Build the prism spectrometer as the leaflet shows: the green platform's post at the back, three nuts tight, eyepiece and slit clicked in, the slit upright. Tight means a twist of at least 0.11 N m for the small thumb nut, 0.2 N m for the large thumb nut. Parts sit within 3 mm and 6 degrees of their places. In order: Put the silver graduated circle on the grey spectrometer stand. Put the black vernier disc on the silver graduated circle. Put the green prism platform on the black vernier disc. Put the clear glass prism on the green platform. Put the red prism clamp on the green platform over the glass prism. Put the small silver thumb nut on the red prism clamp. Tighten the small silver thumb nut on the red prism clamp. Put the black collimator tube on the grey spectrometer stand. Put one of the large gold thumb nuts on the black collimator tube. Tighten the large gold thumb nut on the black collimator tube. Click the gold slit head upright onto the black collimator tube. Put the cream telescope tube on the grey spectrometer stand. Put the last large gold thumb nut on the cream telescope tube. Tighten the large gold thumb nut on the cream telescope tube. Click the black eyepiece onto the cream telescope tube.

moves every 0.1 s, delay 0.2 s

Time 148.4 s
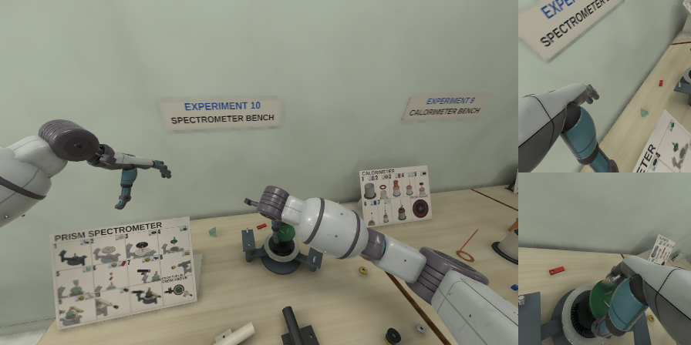C529 R522633376501600498559501581074t520512653i529609655m507605654e609604310 L400585374500600500471500404119t522538635i530347636m505345638e337569257 E497529

Rt503516499i500489500m500500501
R498499500499501499500t503509500i499493500m500502501e498495505
R497499499497501499500t502506500i499495500m500503500e497490508
R496499499497501499500t501504500i499496501e498486510
R496500499497500499500t500503500i500497501m500502500e499486509
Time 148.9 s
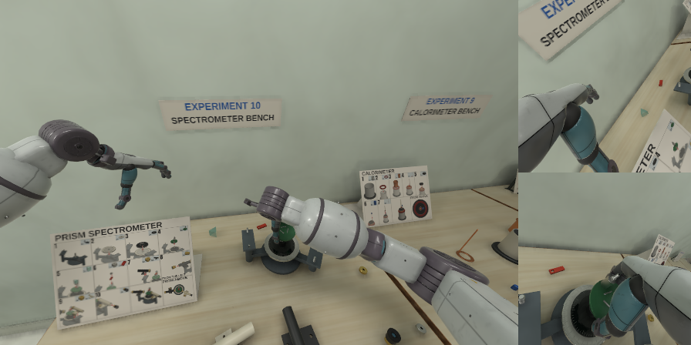C529 R522633375501600497559501581075t521511653i529608654m507604655e608602311 L400585374500600500471500404119t522538635i530347636m505345638e337569258 E497529

R498502500t501504500i500496500e501488506
R500503500t501508500i500493500m500499500e503490503
R501505499t501514500i500490500m500496500e504492502
R500505499t501518499i500489500m500495499e503493502
R500505500t501516499i500491500m499496499e503492503
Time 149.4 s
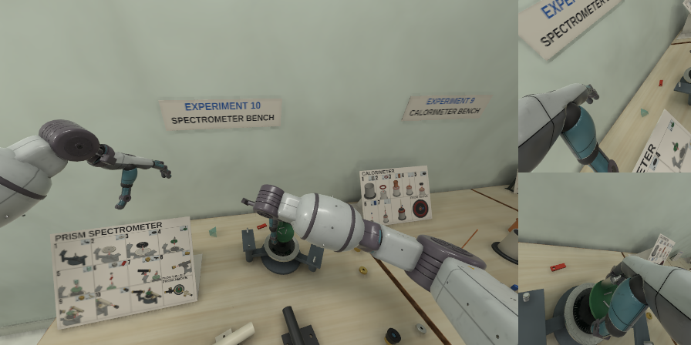C529 R521634375503600494559503580077t522510653i529608654m507606655e609596315 L400585374500600500471500404119t522538635i530347636m505345638e337569258 E497529

R501507501t501513499e503492502
R502508501t500510499i500495500m499501500e503493502
R501506501t500507500i500496501e502494502
R501505500t499506500i500497500m500502500e501497501
R501505500t499505500i500498500
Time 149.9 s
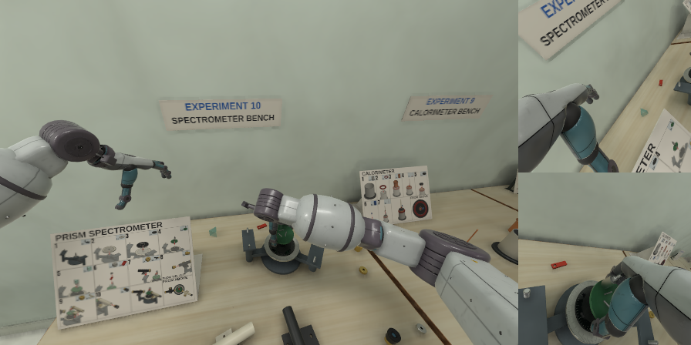C529 R521637375503600494559504580074t522510653i530606654m506603654e611592316 L401585374500600500471500404119t522538635i530347636m505345638e337569258 E497529

R501505500t499504500
R500505500t499503500i500498500
hold
Rt499502500i500499500
hold
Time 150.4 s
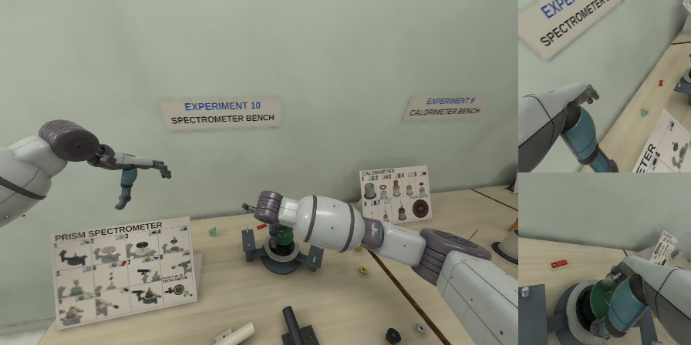C529 R521640375503600493559504580076t522510653i530608654m506604654e611593315 L401585374500600500471500404119t522538635i530347636m505345638e337569257 E497529

hold
R500500500t500501500
Rt500501500i500499500
Rt500499500i500501500
Rm500501500
Rt500499500i500501500m500502500
Rt500498500i500501500m500502500
Rt500495500i500504500m500505500
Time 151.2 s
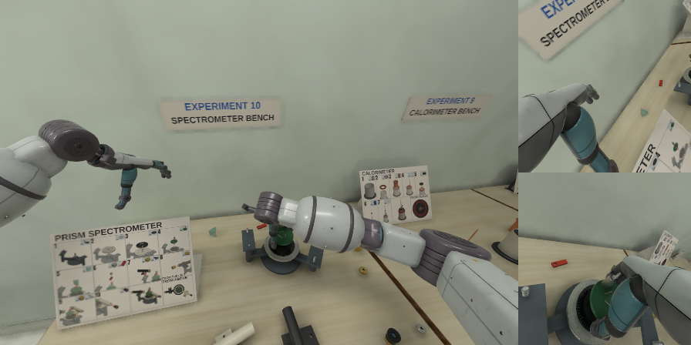C529 R521640375502600494559504580079t522509653i530610654m506605654e611593315 L400585374500600500471500404119t522538635i530347636m505345638e337569258 E497529

Rt500492500i500508500m500508500
Rt500490500i500512500m500511500
Rt500490500i500510500m500512500
Rt500492500m500510500
Ri500501500
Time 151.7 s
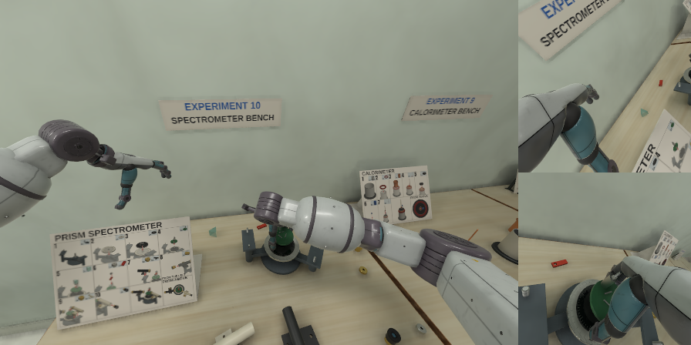C529 R521640375503600494559504580102t522498653i530622654m506618654e611593315 L400585374500600500471500404119t522538635i530347636m505345638e337569258 E497529

hold
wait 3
R500497500
R500493500
R500487500
R501482500e502483506
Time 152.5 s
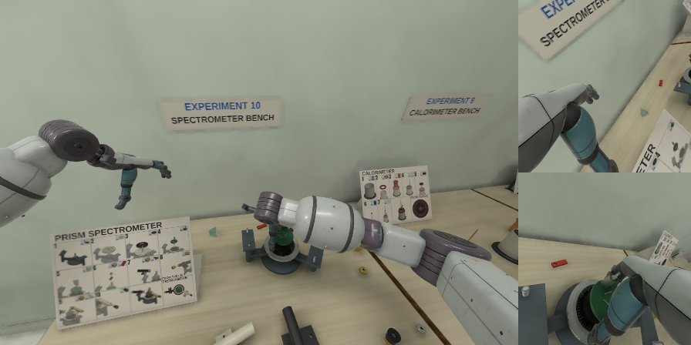C529 R521639375502600494559504580110t522493653i530623654m505623654e611592316 L401585374500600500471500404119t522538635i530347636m505345638e337569258 E497529

R501476500e504468511
R500469501e505457514
R499463502e504448515
R499458505e503441515
R499458504e502442512
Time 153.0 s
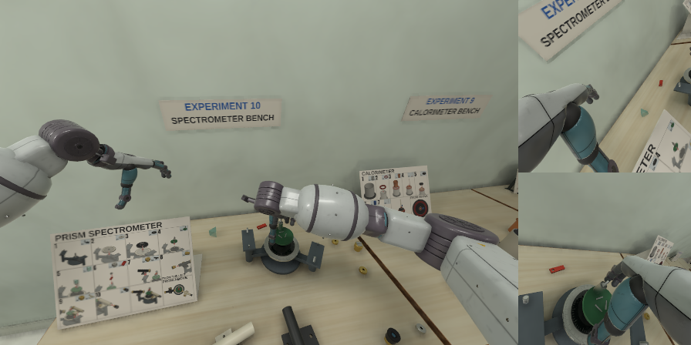C529 R521627375503600494559503580110t522493653i530623654m505624654e613575321 L400585374500600500471500404119t522538635i530347636m505345638e337569258 E497529

R500464501e501450507
R501473498e502464503
R502483495e502477500
R502495495e502491500
R500497499500501500500
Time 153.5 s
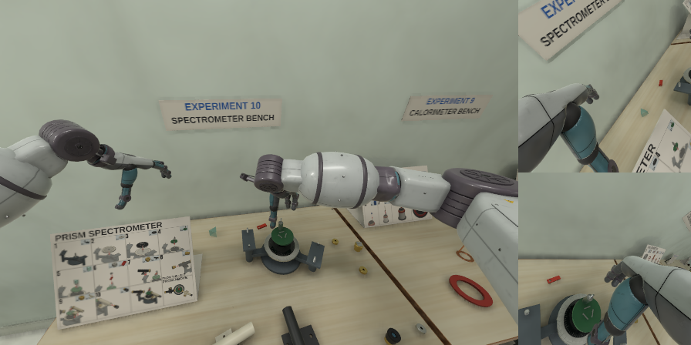C529 R521608376503600494559503581110t522493653i530623654m505624654e614552325 L400585374500600500471500404119t522538635i530347636m505345638e337569258 E497529

hold
R500500501500500500500
B500500501
B500500509
B499500523
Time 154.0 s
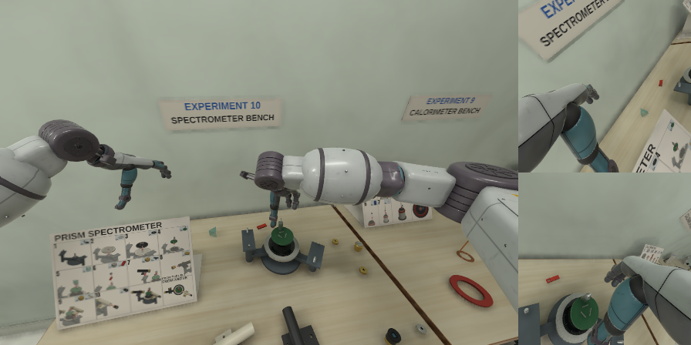C529 R521607375503600494560503580110t522493653i530623654m505624654e614551324 L401585374500600500471500404119t522538635i530347636m505345638e337569257 E497529

B499500540
B499500553
B498500563
B498500568
B498499569
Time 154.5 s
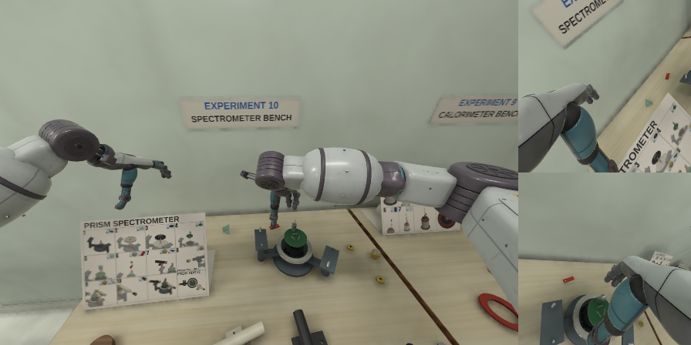C529 R521607375502600494560504580110t522493653i530623654m505624654e611551327 L400585374500600500471500404119t522538635i530347636m505345638e336569253 E497529

B498499565
B498499557
B499500544
B500500529
B500500513
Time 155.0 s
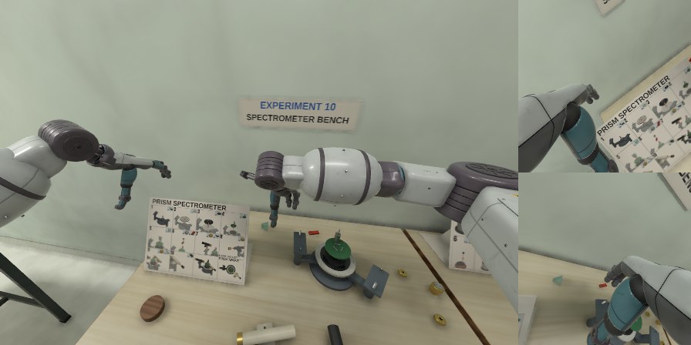C528 R521607375503600494560503580110t522493653i530623654m505624654e613551326 L401585374500600501471501404119t522538635i530347636m505345638e336569255 E497529

hold
hold
hold
hold
hold
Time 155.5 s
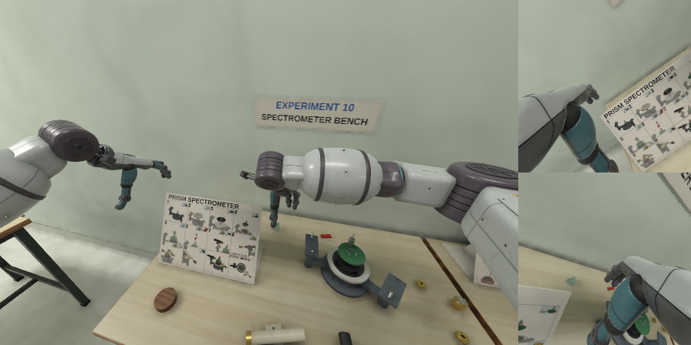C529 R521607375503600494560503580110t522493653i530623654m505624654e614551324 L400585374500600500471500404119t522538635i530347636m505345638e337569257 E497529

hold
hold
hold
E499500
E484500
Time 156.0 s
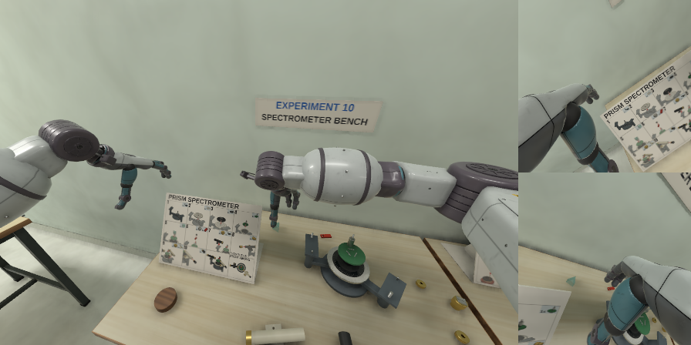C529 R521607375503600494560503580110t522493653i530623654m505624654e614551325 L401585374500600500471500404119t522538635i530347636m505345638e337569258 E497529

E456500
E424500
E402500
E399500
E418500
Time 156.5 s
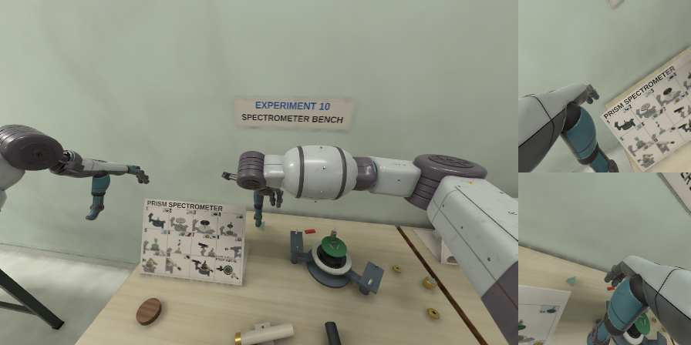C529 R491607376504600495542503590110t522493653i530623654m505624654e592551346 L373585351500600500491500400119t522538635i530347636m505345638e334569225 E485529

E450500
hold
hold
hold
hold
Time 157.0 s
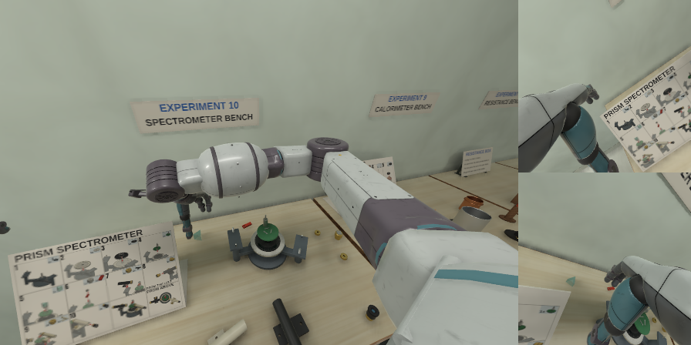C529 R441607365505600496510503599110t522493653i530623654m505624654e547551370 L339585302500600500525500403119t522538635i530347636m505345638e344569169 E466529

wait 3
Rt500499500i500501500
Rt500496499i502504500m501502500
Rt500495499i503503500m503505500
Rt500494499i503503500m503506501
Ri502503499
Rm501502500
hold
